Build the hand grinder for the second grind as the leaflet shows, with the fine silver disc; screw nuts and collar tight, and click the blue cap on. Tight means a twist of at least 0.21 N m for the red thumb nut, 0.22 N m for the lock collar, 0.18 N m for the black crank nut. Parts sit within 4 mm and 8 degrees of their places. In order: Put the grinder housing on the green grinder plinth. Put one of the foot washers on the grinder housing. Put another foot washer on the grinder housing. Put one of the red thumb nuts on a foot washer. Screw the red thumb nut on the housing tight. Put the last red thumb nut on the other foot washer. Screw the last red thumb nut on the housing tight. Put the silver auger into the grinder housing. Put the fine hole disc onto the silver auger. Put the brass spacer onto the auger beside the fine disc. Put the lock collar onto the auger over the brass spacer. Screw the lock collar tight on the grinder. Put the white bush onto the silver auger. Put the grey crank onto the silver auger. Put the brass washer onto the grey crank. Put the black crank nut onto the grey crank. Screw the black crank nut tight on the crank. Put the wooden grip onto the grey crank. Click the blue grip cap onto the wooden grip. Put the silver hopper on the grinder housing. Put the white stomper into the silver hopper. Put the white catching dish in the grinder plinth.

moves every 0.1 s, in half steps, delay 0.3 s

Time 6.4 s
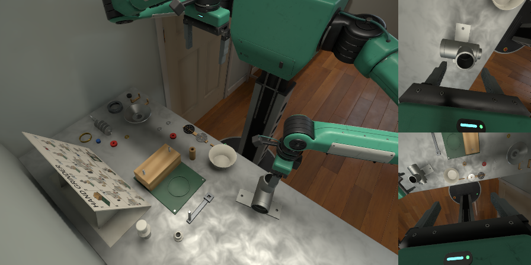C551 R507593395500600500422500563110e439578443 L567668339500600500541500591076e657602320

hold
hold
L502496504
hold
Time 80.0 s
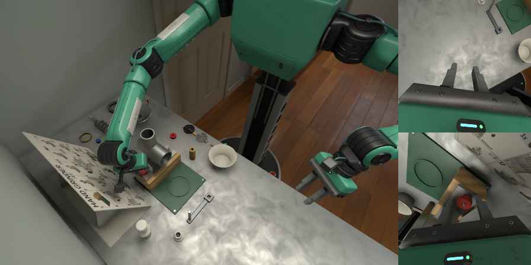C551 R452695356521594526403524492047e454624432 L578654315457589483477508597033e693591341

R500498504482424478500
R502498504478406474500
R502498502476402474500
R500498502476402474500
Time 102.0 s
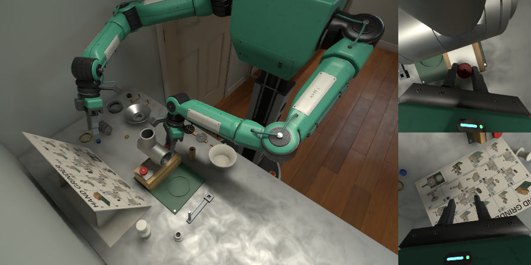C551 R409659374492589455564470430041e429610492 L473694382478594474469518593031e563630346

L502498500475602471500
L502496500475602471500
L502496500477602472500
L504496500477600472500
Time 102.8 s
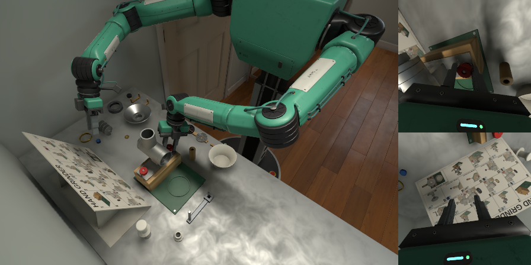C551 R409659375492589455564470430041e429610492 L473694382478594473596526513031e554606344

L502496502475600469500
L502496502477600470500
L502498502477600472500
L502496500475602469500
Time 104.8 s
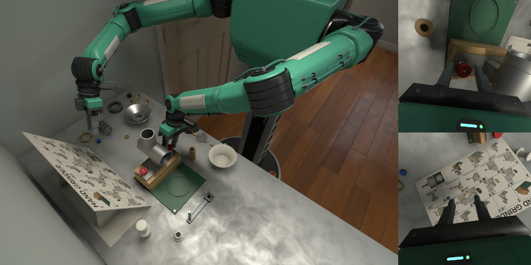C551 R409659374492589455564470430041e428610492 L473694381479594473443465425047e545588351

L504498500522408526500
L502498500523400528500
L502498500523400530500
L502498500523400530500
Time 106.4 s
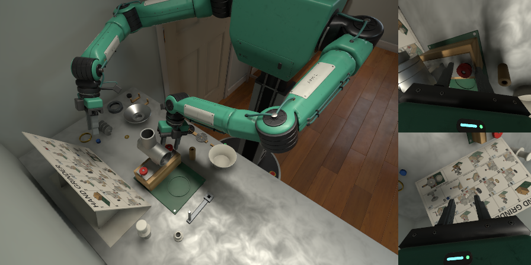C551 R409659375492589455564470430041e428610492 L473694382479594474579532552047e557616344

L504498500523400528500
L502498500523400530500
L502498500521400530500
L502500500521400528500
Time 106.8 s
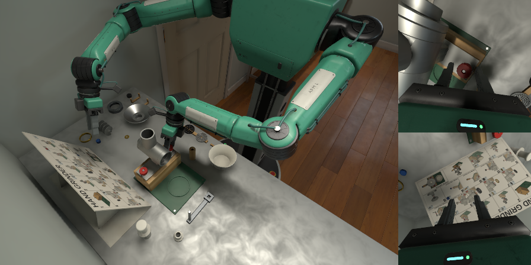C551 R409659375492589455564470430041e428610492 L473694382479594474513529595047e561627345

L502500500521400528500
L502498500521400528500
L502498500523400530500
L504498500523400530500e510532519
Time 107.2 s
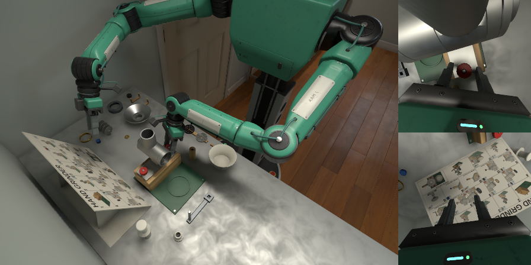C551 R409659375492589455564470430041e428610492 L473694382479594473440509579047e565638349

L504498500516422522500e499506506
L502498500507462511500
hold
hold
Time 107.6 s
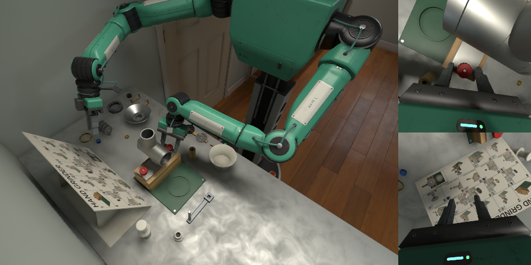C551 R409659375492589455564470430041e428610492 L473694381479594473404484522047e567645353

L504496500500500500460
L504498500500500500460
L502498500500500500460
L500498500500500500490
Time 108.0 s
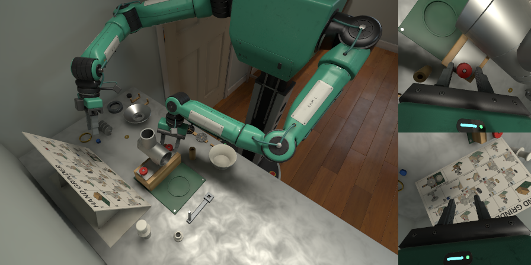C551 R409659374492589455564470430041e428610492 L473694382479594473403483518046e567645353

L500498500494522495490
L502498500486564483490
L502498500480592474500
L502498500477600472500
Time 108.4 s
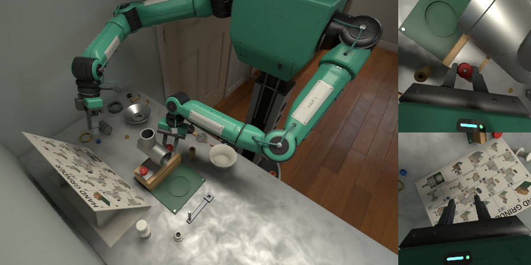C551 R409659375492589455564470430041e428610492 L473694382479594473404485524031e567644352

L502496500477602472500
L500496500475602471500
L500496500475602471500
L502496500475602471500
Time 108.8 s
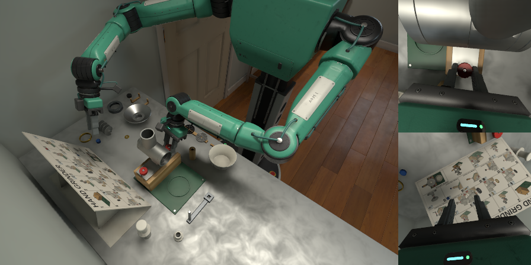C551 R409659374492589455564470430041e428610492 L473695382478594474435506576030e565636348

L502496502473602471500
L502496502473602471500
L502498502475602471500
L502498502477602472500
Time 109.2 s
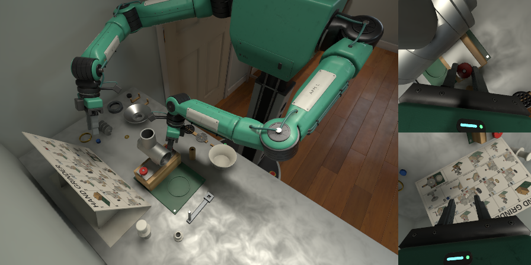C551 R409659374492589455564470430041e428610492 L473694382478594474517530594031e560622344

L502498502477600472500
L502498502477600470500
L502498502477602470500
L504496502477602470500
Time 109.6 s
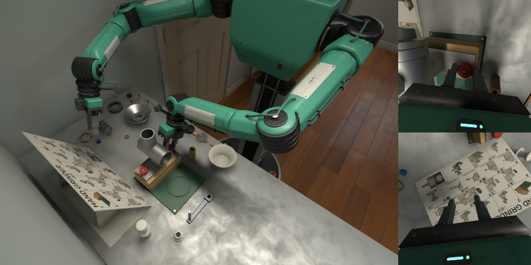C551 R409659375492589455564470430041e428610492 L473695381478594473581533549031e555611343

L504496502477600470500
L504496502477600470500
L504498502477600470500
L504498502477600472500
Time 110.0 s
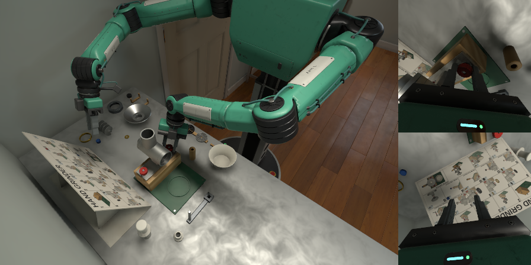C551 R409659374492589455564470430041e428610492 L473695381478594473596515474031e552602345

L504496502477600472500
L504496500475600469500
L502496500473600469500e486488515
L502496500473602469500e491498511
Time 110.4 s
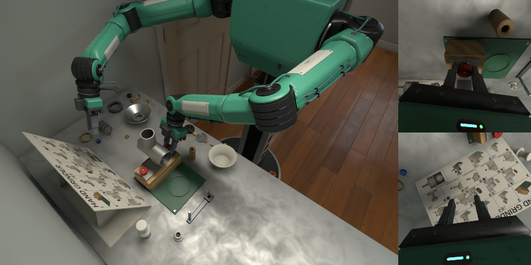C551 R409659374492589455564470430041e428610492 L473695381478594474553489416031e549595347

L502496500475602471500
L502498502474600473500
L502498502480578480500
L502498502489538489500
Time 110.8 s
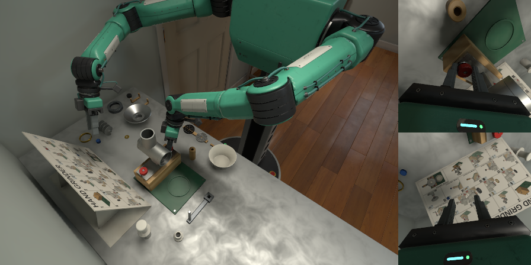C551 R409659374492589455564470430041e429609492 L473695381479594474477470408031e547591349

hold
hold
L502498502500500500516
hold
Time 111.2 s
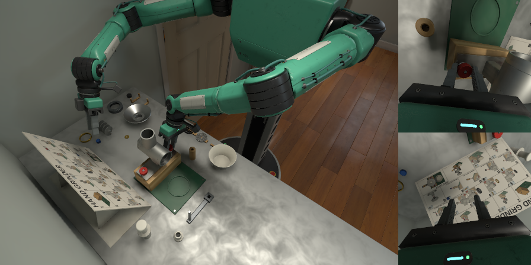C551 R409659374492589455564470430041e429610492 L473695381479594473444465425031e545588351

hold
hold
hold
hold
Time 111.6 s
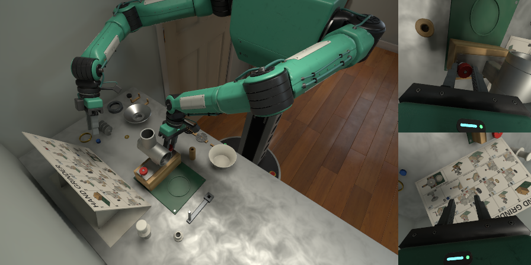C551 R409659374492589455564470430041e429610492 L473695381479594473443465425031e545588351

L504496498502492502500
L504496498509458513500
L504498498518420524500
L504500500523402528500
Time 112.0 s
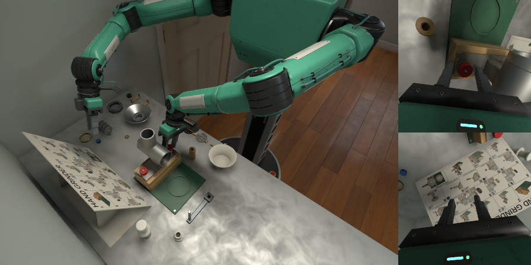C551 R409659375492589455564470430041e429610492 L473695382479594473445466424047e545588351

L504498500523400528500
L502498500523400528500
L502498500523400530500
L504498500521400530500
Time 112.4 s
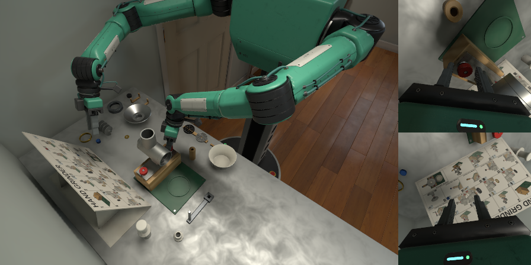C551 R409659374492589455564470430041e429609492 L473694382479594473511475404047e548594348

L504498502521400528500
L504498502523400528500
L504498500523400530500
L502498500523400530500
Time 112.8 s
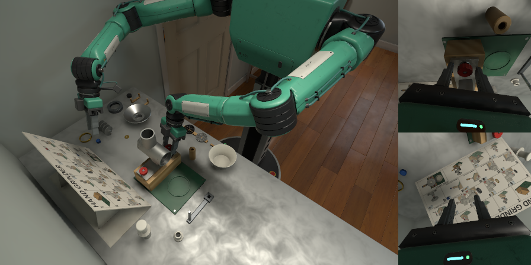C551 R409659374492589455564470430041e429609492 L473694382479594473577498436047e551601346

L502498500523398530500
L504498498523398530500
L504500500523400528500
L502500500521400528500
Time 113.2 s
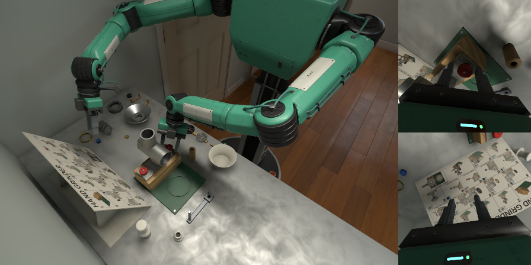C551 R409659374492589455564470430041e429610492 L473694382479594473597524508047e555610344

L502498500521400528500
L502498500521400530500
L504498500521402530500
L504498500523400530500
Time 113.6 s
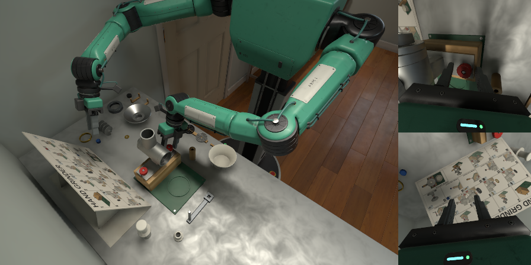C551 R409659374492589455564470430041e429610492 L473694382479594473565534568047e558618344

L502498500523400530500
L502500500521400528500
L502500500521400528500e517558528
L502498500523400528500
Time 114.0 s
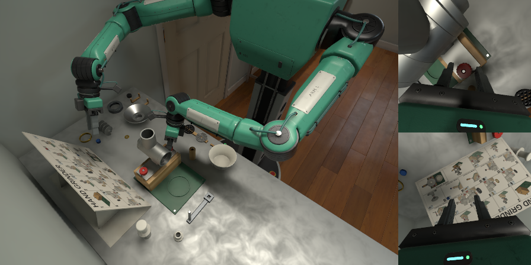C551 R409659375492589455564470430041e429610492 L473694382478594474484523596047e563632347

L504498500523400530500
L504498500521400530500e506526517
L504498500520406526500e496500504
L502498500513442515500e494490497
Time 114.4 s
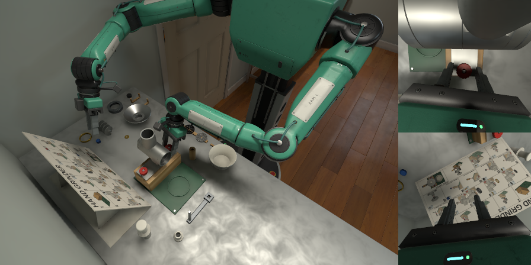C551 R409659375492589455564470430041e429609492 L473694382478594474420498560047e567644352

L502498500505478507500
hold
L504498500500500500460
L504498500498502500460
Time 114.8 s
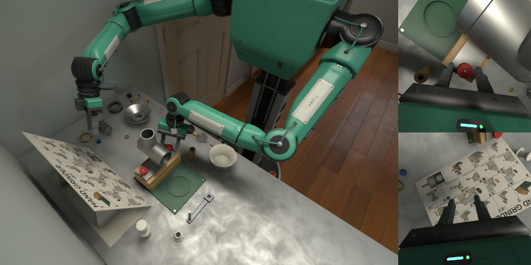C551 R409659374492589455564470430041e429609492 L473694382479594473403483518047e567644353

L502498500500502500463
L502498500
L502498500498506498500
L502498500489542489500
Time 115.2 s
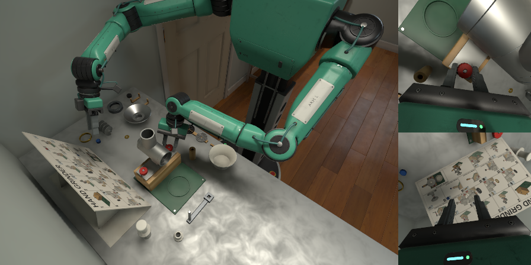C551 R409659374492589455564470430041e429609492 L473694381479594473403483518031e567644353

L502498500482580478500
L502498500479596472500
L502498502477600472500
L502498502477602472500
